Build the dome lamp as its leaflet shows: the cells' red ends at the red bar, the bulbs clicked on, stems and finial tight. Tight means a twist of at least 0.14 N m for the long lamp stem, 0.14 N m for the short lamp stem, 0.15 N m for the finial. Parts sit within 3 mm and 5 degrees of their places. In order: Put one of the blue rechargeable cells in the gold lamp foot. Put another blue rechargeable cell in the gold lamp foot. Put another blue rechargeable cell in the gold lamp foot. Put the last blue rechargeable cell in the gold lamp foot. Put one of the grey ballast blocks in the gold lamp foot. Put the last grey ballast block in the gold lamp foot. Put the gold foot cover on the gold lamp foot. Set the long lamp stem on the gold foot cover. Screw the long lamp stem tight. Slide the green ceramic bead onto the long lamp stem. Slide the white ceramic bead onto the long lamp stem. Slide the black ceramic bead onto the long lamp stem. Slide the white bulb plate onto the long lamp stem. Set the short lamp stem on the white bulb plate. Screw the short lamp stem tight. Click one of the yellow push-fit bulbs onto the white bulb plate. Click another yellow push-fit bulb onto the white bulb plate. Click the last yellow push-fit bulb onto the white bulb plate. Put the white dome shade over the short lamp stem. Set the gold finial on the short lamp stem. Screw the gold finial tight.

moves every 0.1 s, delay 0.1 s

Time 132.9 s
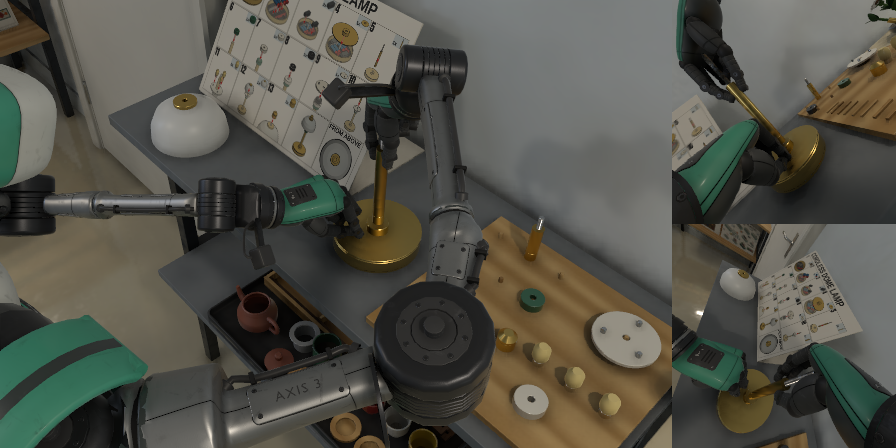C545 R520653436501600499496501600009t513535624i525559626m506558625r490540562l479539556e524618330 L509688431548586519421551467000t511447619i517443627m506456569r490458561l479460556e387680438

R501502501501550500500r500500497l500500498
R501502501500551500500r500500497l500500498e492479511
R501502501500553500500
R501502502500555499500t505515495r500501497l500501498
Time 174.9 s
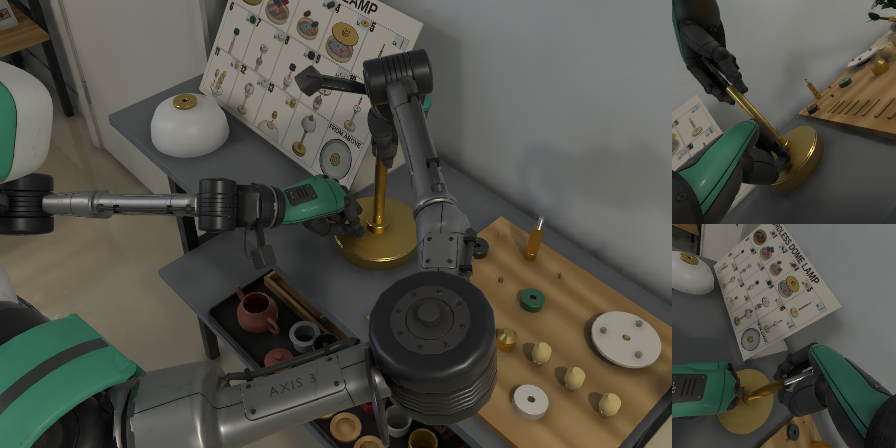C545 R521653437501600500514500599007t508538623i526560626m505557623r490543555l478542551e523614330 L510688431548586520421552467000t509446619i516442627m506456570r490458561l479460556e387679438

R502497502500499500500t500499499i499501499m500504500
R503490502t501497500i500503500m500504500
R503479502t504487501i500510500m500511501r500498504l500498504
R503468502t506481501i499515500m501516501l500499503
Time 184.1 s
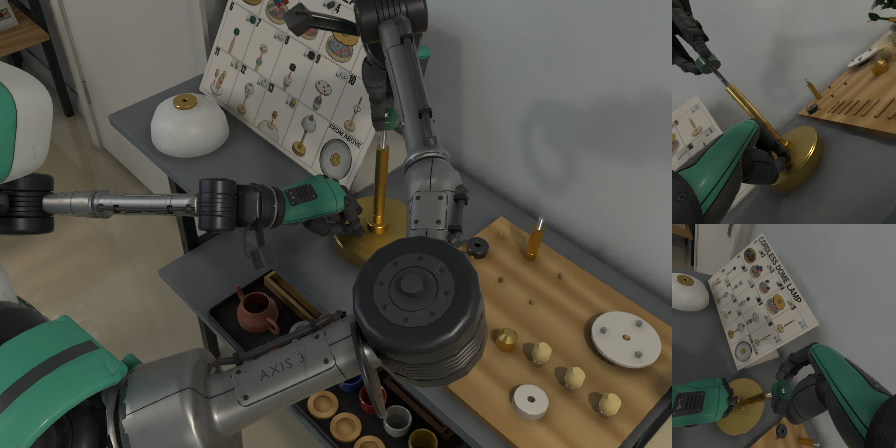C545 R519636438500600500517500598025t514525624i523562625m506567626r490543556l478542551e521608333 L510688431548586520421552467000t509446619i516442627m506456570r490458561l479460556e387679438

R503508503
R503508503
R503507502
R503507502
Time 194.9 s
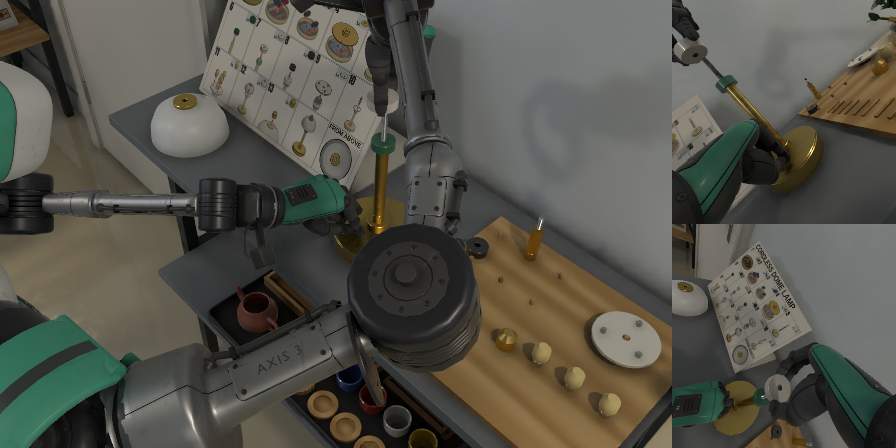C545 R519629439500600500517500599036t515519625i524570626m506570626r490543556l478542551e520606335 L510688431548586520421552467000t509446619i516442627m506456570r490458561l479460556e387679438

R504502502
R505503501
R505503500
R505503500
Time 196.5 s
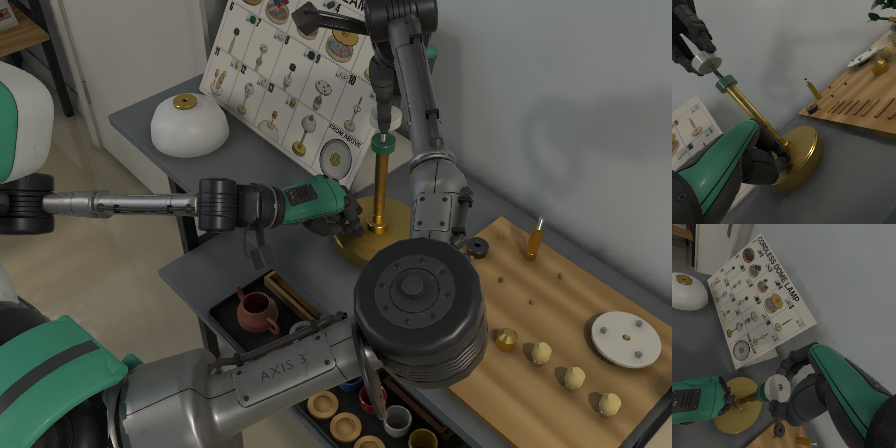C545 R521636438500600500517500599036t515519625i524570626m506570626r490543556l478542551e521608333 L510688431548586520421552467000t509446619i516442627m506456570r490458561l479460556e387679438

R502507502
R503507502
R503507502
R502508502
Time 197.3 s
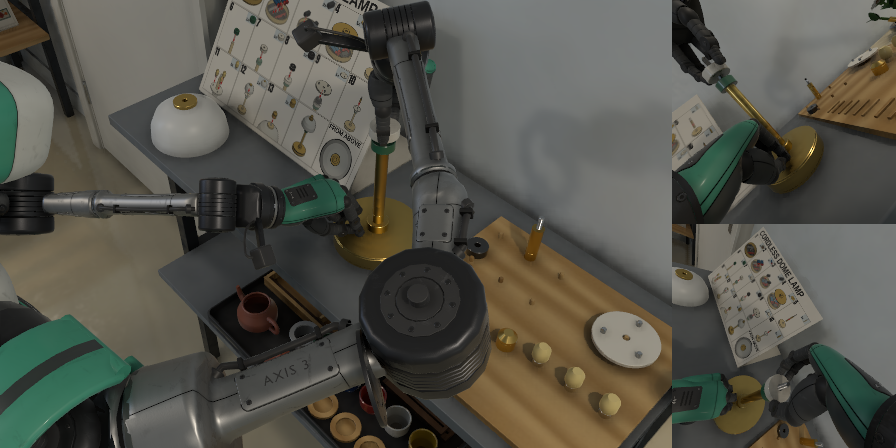C545 R521641438500600500517500599036t515519625i524570626m506570626r490543556l478542551e522610332 L510688431548586520421552467000t509446619i516442627m506456570r490458561l479460556e387679438

R502507502
R502507502
hold
hold
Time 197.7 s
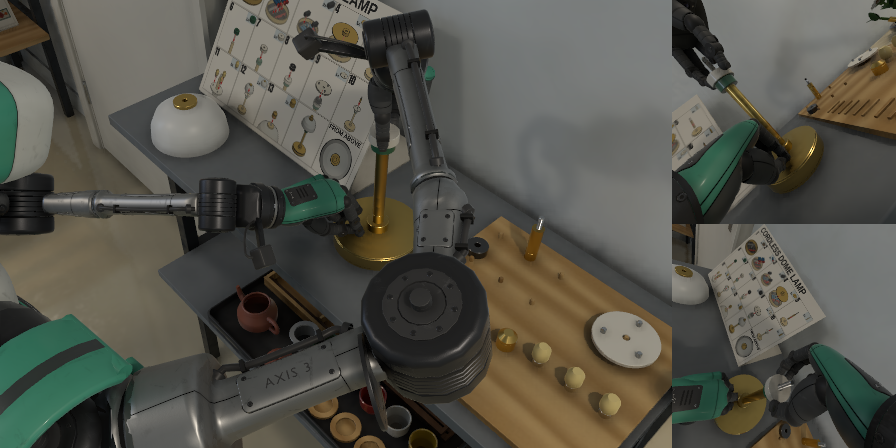C545 R521643438500600500517500599036t515519625i524570626m506570626r490543556l478542551e522611332 L510688431548586520421552467000t509446619i516442627m506456570r490458561l479460556e387679438

Rt500508499i499496499m501497499
R503503502500499500500t500503500i500498500m500499500
R503503502500498500500t500499500i500501500m500501500
R502502502t500499500
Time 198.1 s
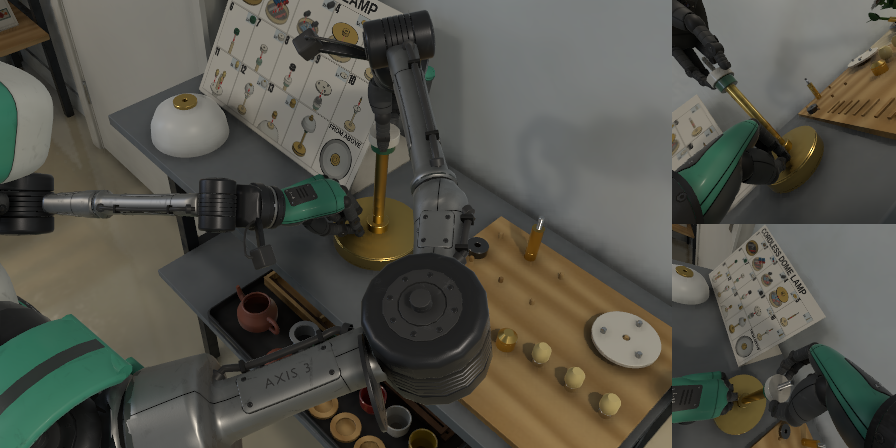C545 R521643438500600501516499599037t515519625i524571626m506570626r490543556l478542551e522611332 L510688431548586520421552467000t509446619i516442627m506456570r490458561l479460556e387679438

R503497502499499501500t500498500i500502500m500502500
R504491502t500498500i500502500m500503500
R510486501500497500500t500496500i500504500m500504500
R517486498500494500500t500498500i500505500m500505500r500499502l500499501
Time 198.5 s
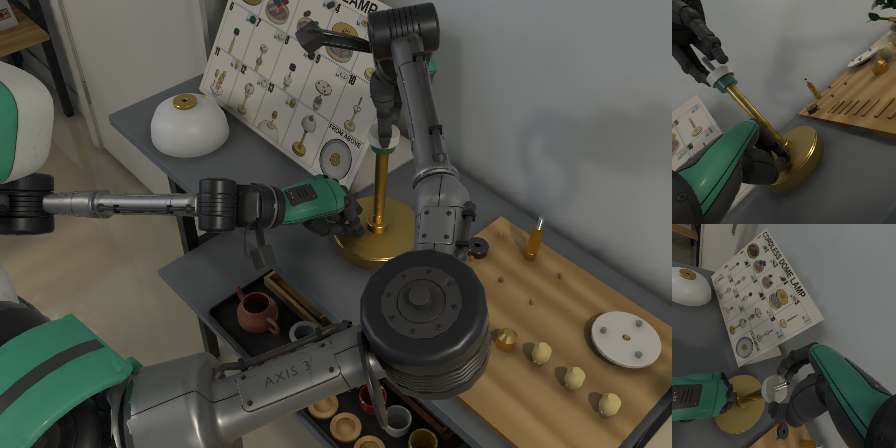C545 R522639438500600500513500599043t515516625i524573626m506574626r490543556l478542551e522610332 L510688431548586520421552467000t509446619i516442627m506456570r490458561l479460556e387679438

R525496496500491500500t500501500r500498504l500499503
R530509495500490500500i500501500r500499504l500499503e503507497
R532525494499489501500m500500499r500497504l501499506e504513497
R530536494499489501500r500498504e505519498
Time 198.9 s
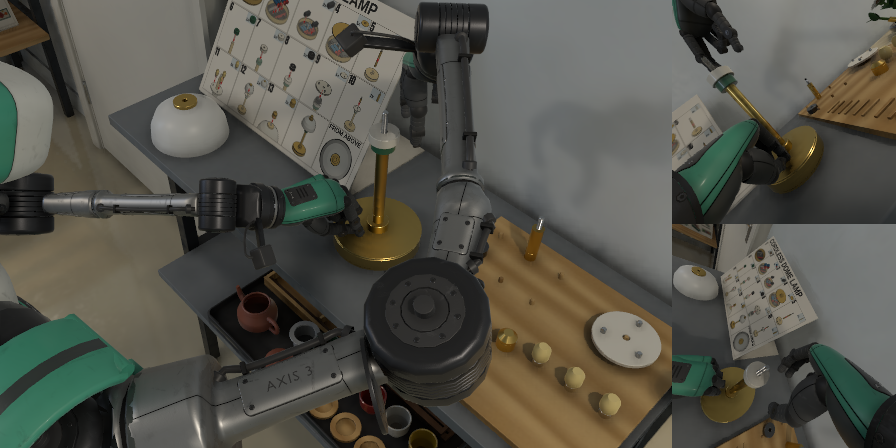C545 R531639435500600500500500600045t515517625i524577626m506577626r490541560l478541554e522612332 L510688431548586520421552467000t509446619i516442627m506456570r490458561l479460556e387679438

R529543495500490500500l501499504e505521497
R528543495500490500500i500500499r500500502l500499502e503520498
R527545495500490500500r500500502e502520501
R527545496500491500500l500500501
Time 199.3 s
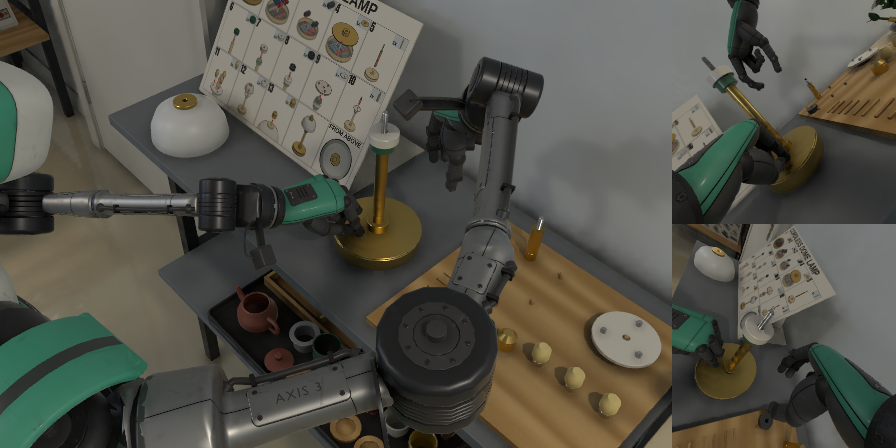C545 R545659431500600500483500598044t515517625i524576625m506576625r490539564l478539559e524623331 L510688431548586520421552467000t509446619i516442627m506456570r490458561l479460556e387679438

R527545495500491500500r500501501
R525544495500491500500r500501501
R522540496500492500500
R518534498499493500500
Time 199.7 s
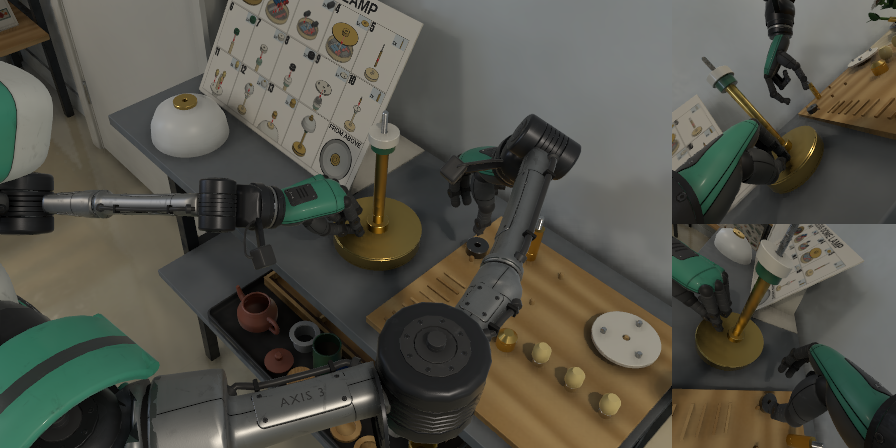C545 R555677429500600500470500595045t515517625i524576625m506576625r490540566l478539559e524632336 L510688431548586520421552467000t509446619i516442627m506456570r490458561l479460556e387679438

R512524499499496500500
R507516500500498500500
R504508501
hold
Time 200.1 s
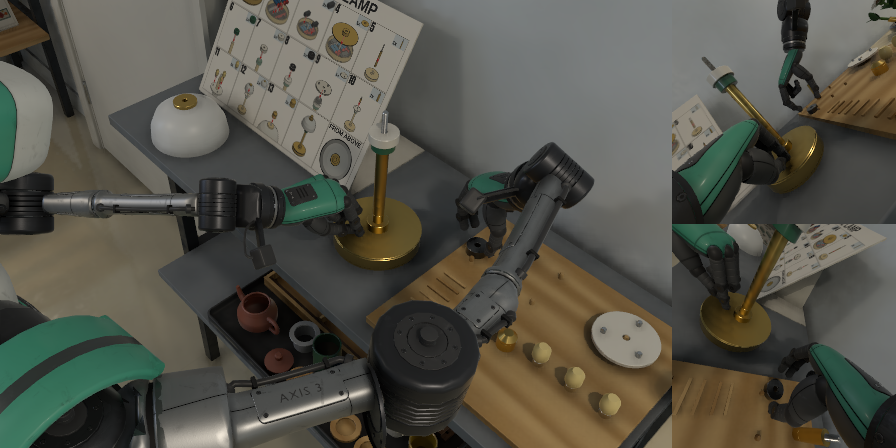C545 R558684428500600500466500594045t515517625i524576625m506576625r490540566l478539560e523635339 L510688431548586520421552467000t509446619i516442627m506456570r490458561l479460556e387679438

hold
hold
hold
hold
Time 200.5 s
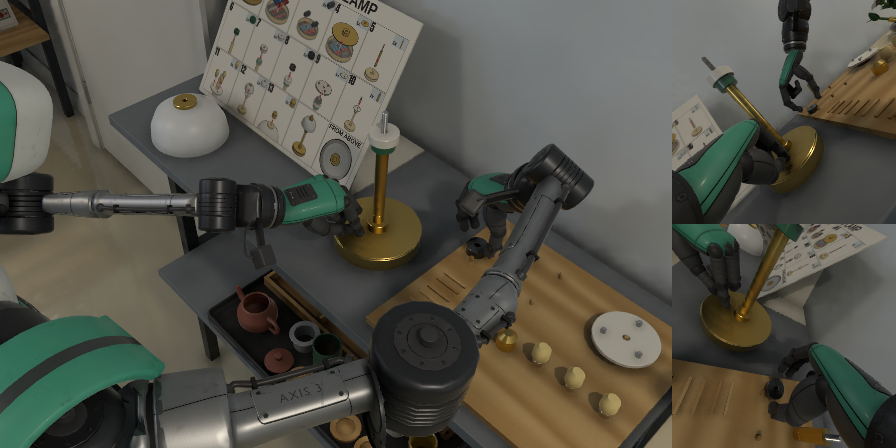C545 R558684428500600500466500594045t515517625i524576625m506576625r490540566l478539560e523635339 L510688431548586520421552467000t509446619i516442627m506456570r490458561l479460556e387679438

hold
R502504502t500506499i500496500m500495500
R503507502
R503511503t500505500i500496500
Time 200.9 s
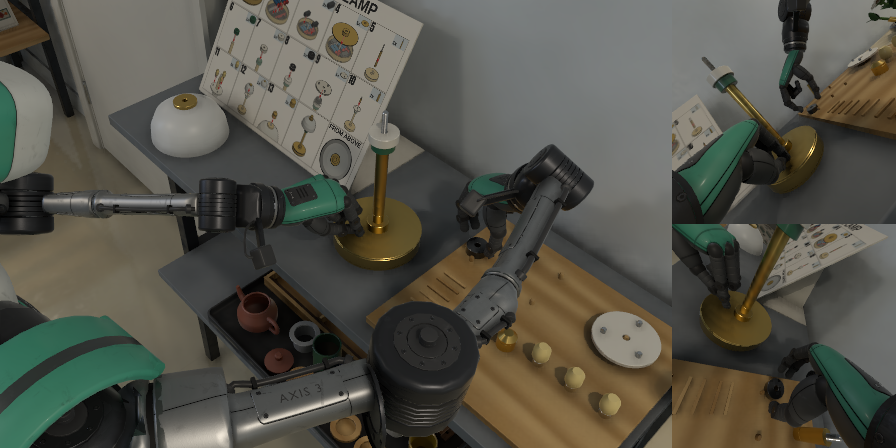C545 R558685428500600500466500594040t515520624i524575625m506574625r490540566l478539560e523635339 L510688431548586520421552467000t509446619i516442627m506456570r490458561l479460556e387679438

R502512503t500503500i500496500m500495500
R502511502t500503500i500496500
R503508502t500504500i500496500m500496500
R502505502i500496500m500495500
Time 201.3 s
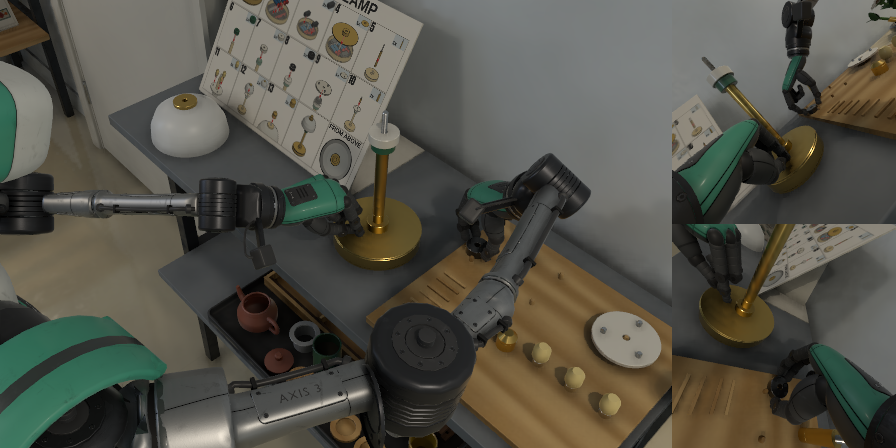C545 R558689428500600500466500594030t515524624i524569625m506568625r490540566l478539560e522637340 L510688431548586520421552467000t509446619i516442627m506456570r490458561l479460556e387679438

R502504502t500499500i500501500
Rt500502500i499500500m500499500
Rt501507499i499498500m500499499r500500499l501500499
Rt501512497i499496499m500498498r500500497l501500497
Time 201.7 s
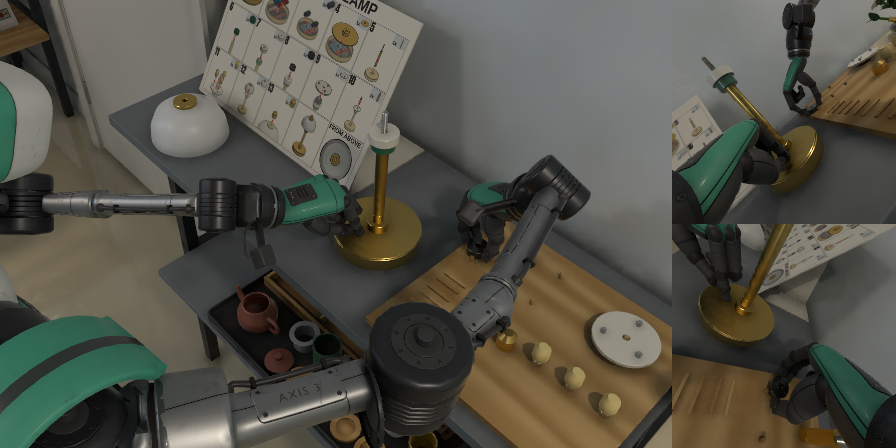C545 R558689429500600500466500594030t515524625i524569625m506567625r490540566l478539559e522637340 L510688431548586520421552467000t509446619i516442627m506456570r490458561l479460556e387679438

Rt501507498i500498499m500499499
R501499502i500497499m500498499r500500497
R501495502t500506499i500496499m500497499r500500497l500500498
R500487502m500496499l500500498
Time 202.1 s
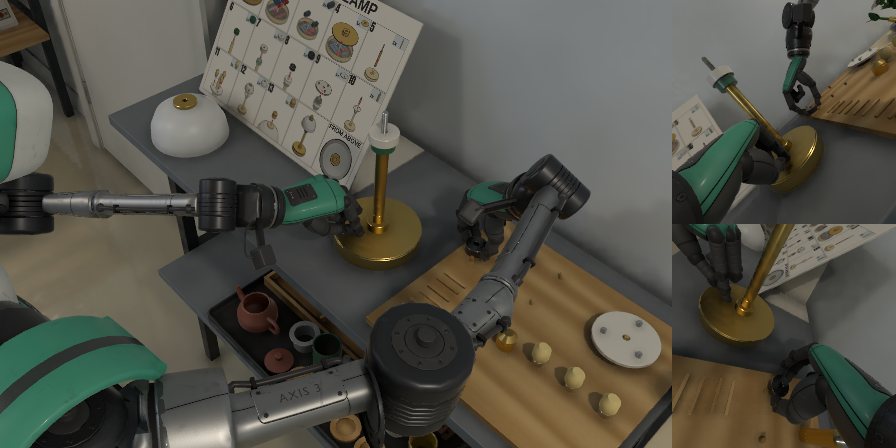C545 R558688429500600500466500594028t515526624i524570625m506568625r490540562l479539557e522637340 L510688431548586520421552467000t509446619i516442627m506456570r490458561l479460556e387679438

R497480503r500500497l501501498e502487497
R492471505t501507498r500501497l501501498e503483495
R486464506t501508498i499496499l500501498e503482494
R481462507r500501497l500500498
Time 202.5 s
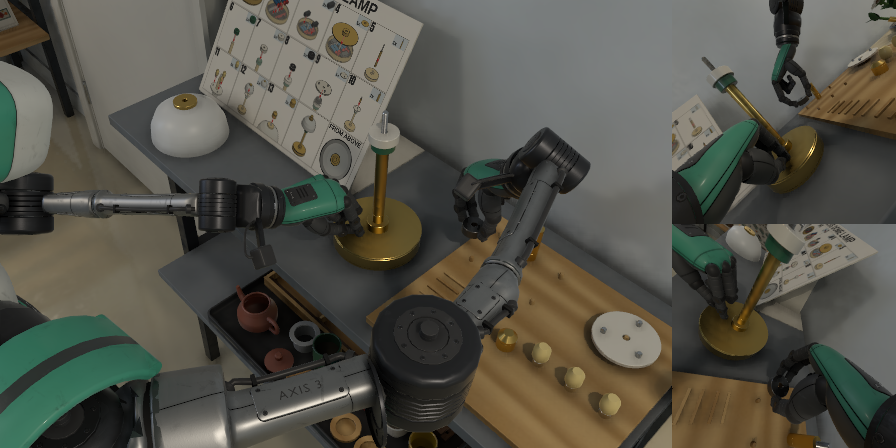C545 R553675430500600500466500594027t515526624i524569625m506567625r490541559l479540554e523630337 L510688431548586520421552467000t509446619i516442627m506456570r490458561l479460556e387679438

R479459508i499495500m500496499l500500498
R478459508t500508499r500501498l500501498
R478458509t501509498i500495499
R478458509t501510498i500494498m500495498r499502499e497479504
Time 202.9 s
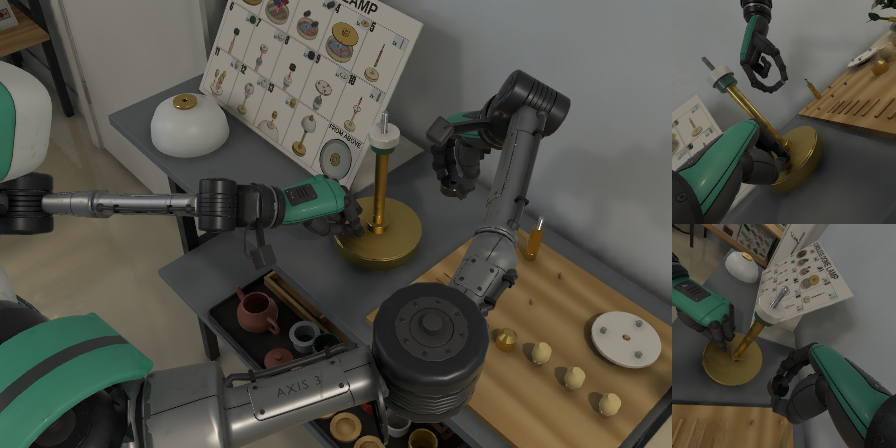C545 R543656432500600500466500594027t515526624i524569626m506567625r490541556l478541551e523623336 L510688431548586520421552467000t509446619i516442627m506456570r490458561l479460556e387679438

R478458509t501511498e496478506
R478459509i499494499e495479508
R477461509m500495499
R476464510t501512497
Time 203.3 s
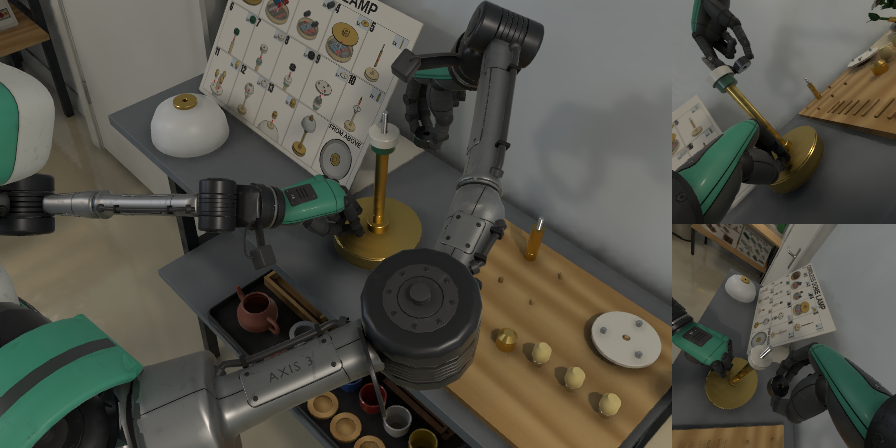C545 R532637435500600500466500594027t515526624i524568625m506567625r490543556l478542551e521614339 L510688431548586520421552467000t509446619i516442627m506456570r490458561l479460556e387679438

R476471509
R479482508499500500500
R485494507
R493502506
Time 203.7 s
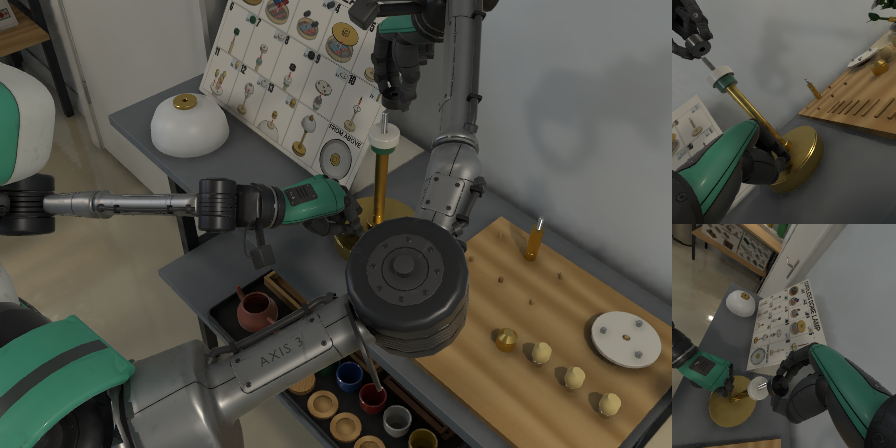C545 R522628438501600500465500594027t515526624i524569625m506567625r490543556l478542551e519610341 L510688431548586520421552467000t509446619i516442627m506456570r490458561l479460556e387679438

R499506504
R501505502500500501500
hold
R503502502
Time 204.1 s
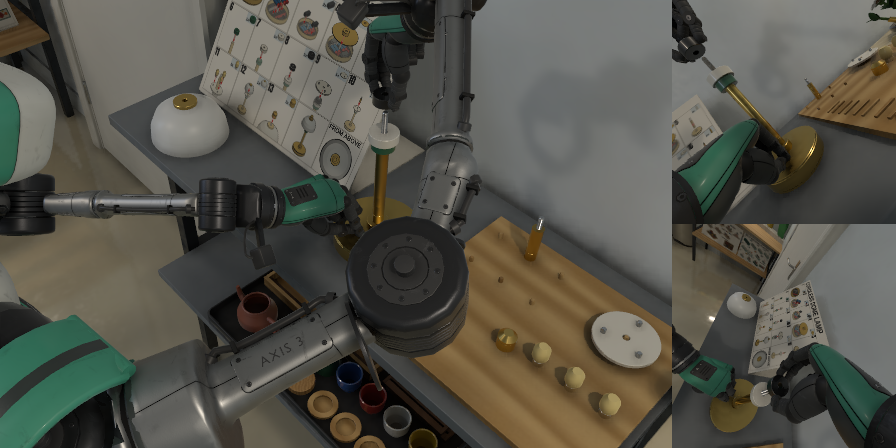C545 R521628438500600500466500594027t515526624i524569625m506567625r490543556l478542551e519610341 L510688431548586520421552467000t509446619i516442627m506456570r490458561l479460556e387679438

hold
hold
hold
hold
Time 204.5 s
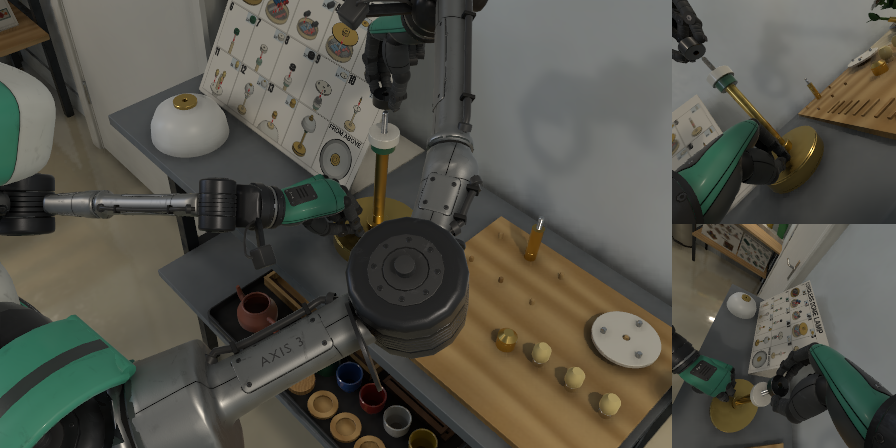C545 R521629438500600500466500594027t515526624i524569625m506567625r490543556l478542551e519610341 L510688431548586520421552467000t509446619i516442627m506456570r490458561l479460556e387679438

R503502501
R503503500
R503505500
R503507501
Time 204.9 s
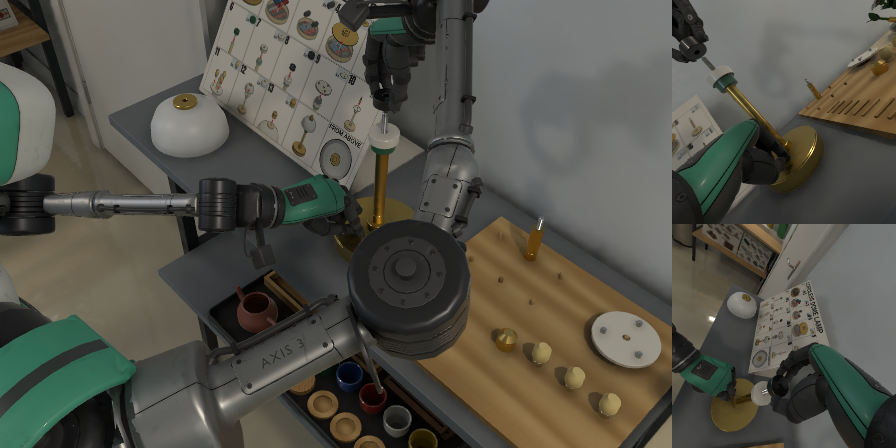C545 R521629438500600500466500594027t515526624i524569625m506567625r490543556l478542551e519611340 L510688431548586520421552467000t509446619i516442627m506456570r490458561l479460556e387679438

R503508502
R503507502
R503507502
R502508502
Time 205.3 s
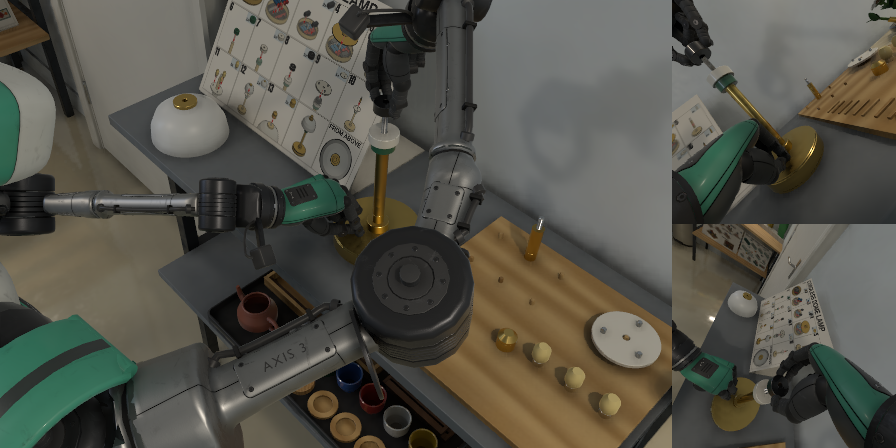C545 R521632438500600500466500594027t515526624i524569625m506567625r490543556l478542551e520612340 L510688431548586520421552467000t509446619i516442627m506456570r490458561l479460556e387679438

R502508502e501500498
R503508502e501500498
R503507502e501500498 Le499501497
R503508502
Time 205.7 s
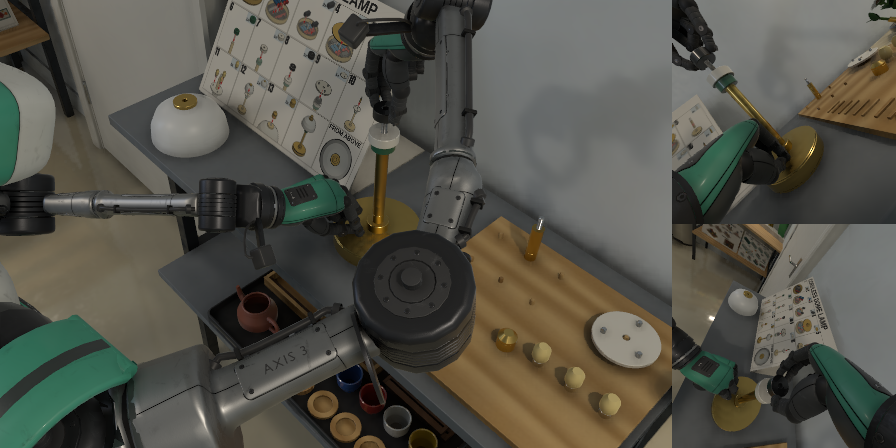C545 R521635438500600500466500594027t515526624i524569625m506567625r490543556l478542551e520612339 L510688431548586520421552467000t509446619i516442627m506456570r490458561l479460556e387679438

R502506502
R502509502
R503507502
R503507502
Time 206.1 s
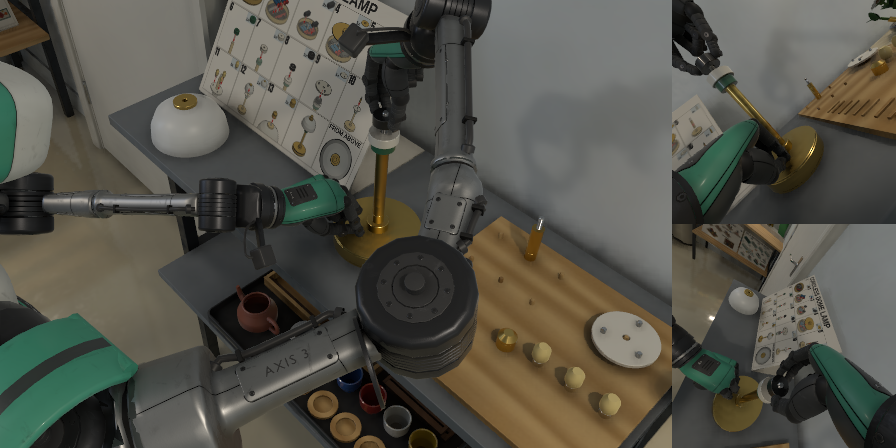C545 R521636438500600500466500594027t515526624i524569625m506567625r490543556l478542551e521613338 L510688431548586520421552467000t509446619i516442627m506456570r490458561l479460556e387679438

R502508502
R502508502
R503508502
R503506502
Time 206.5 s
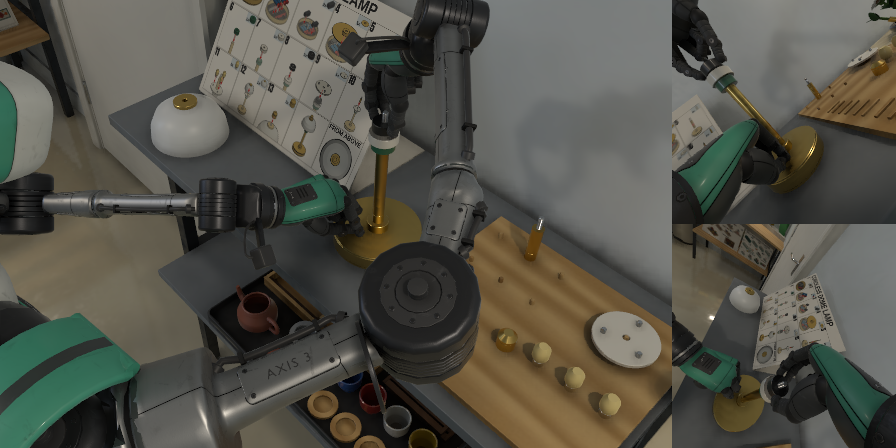C545 R521639438500600500466500594027t515526624i524569625m506567625r490543556l478542551e521614338 L510688431548586520421552467000t509446619i516442627m506456570r490458561l479460556e387679438

hold
hold
R502503502500499500500t501506499i500496499m500497499
Rt500501500i500499500m500499500
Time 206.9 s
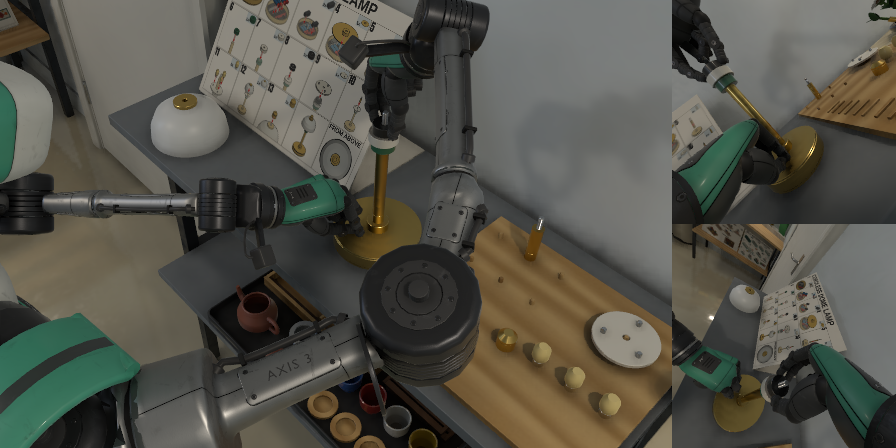C545 R521640438500600500466500594027t515526624i524569625m506567625r490543556l478542551e521614338 L510688431548586520421552467000t509446619i516442627m506456570r490458561l479460556e387679438

R503502502499498500500t500499500i500501500m500501500
R503501502t500499500i500502500m500502500
R503496503t500498500i500503500m500503500
R504489502t500498500i500503500m500503500
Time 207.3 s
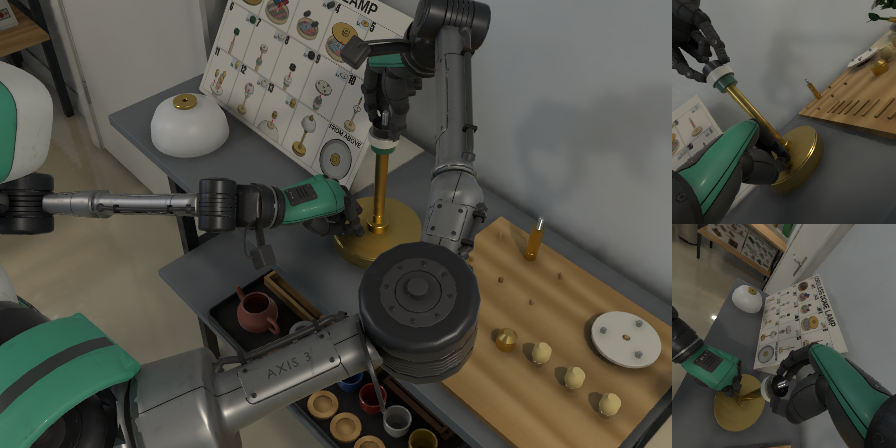C545 R521639437500600499464501593031t515524624i524570626m506568625r490543556l478542551e521614338 L510688431548586520421552467000t509446619i516442627m506456570r490458561l479460556e387679438

R507481498500501500500t500492500i500507500m500508500r500498502l500499502
R513477494500503500500t500487500i500512500m500513500r500498506l501497503
R523483489500505501500t500483500i500516500m500517500r500500505l501498505
R531493484500506501500t500482500i500517500m500518500r500500503l500499503e504496486
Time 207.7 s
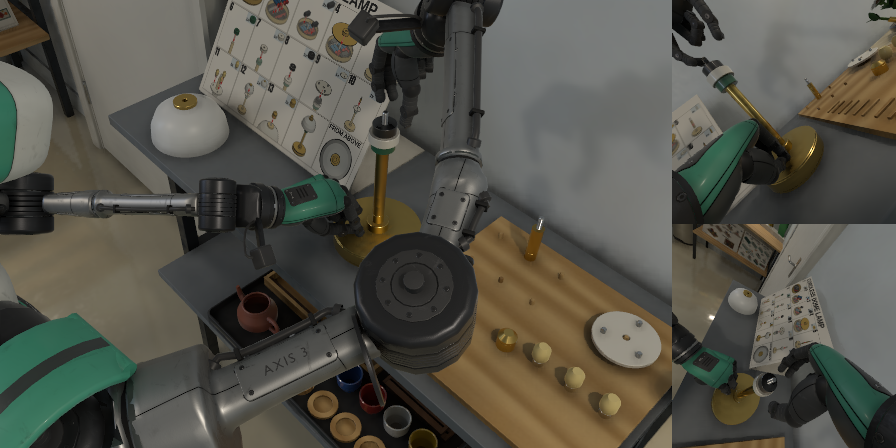C545 R526630434500600500467500595055t515512625i524583626m507582626r490541561l479539554e521611337 L510688431548586520421552467000t509446619i516442627m506456570r490458561l479460556e387679438

R537508480500507500500t500482500i499515500m500518500r500500502l500500502e507500480
R539518478500508500500t500482499i499513500m500518500r500500502l500500502
R540526477499509500500t500487498i499509499m500513499r500500502
R540528478499509500500i500508498r500500502
